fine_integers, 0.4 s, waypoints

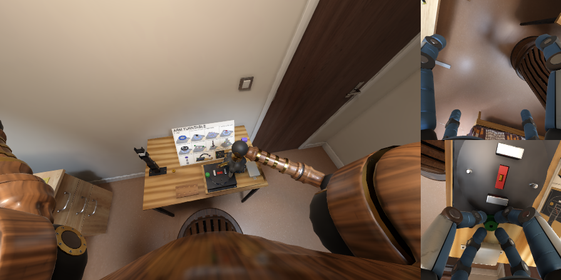R 429 -200 101, 0 -1 -100, 86 -52 1, 28, tips 0 -24 178, 23 -1 177, 0 24 178, -24 -1 178. L 0 674 421, 0 -1 -100, 95 -32 1, 195, tips 0 110 179, 110 0 179, 0 -110 179, -110 0 179. Base. Camera 104 -8 987, 54 -7 -84, -13 -99 0
42917,-20037,10109,27303,15390,21,2785,0,-2392,17844,2339,-74,17741,33,2352,17780,-2363,-99,17818,37,67352,42051,25474,18254,-18,19540,0,10976,17883,10985,0,17878,0,-10983,17879,-10984,0,17878,0,0,0

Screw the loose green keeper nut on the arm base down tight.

42954,-20095,10138,18587,25320,32,3097,0,-2497,17843,2514,-13,17810,32,2540,17881,-2528,-33,17913,27,67360,42058,25473,18254,-9,19540,0,10979,17881,10986,0,17877,0,-10986,17877,-10986,0,17877,3,-4,-3
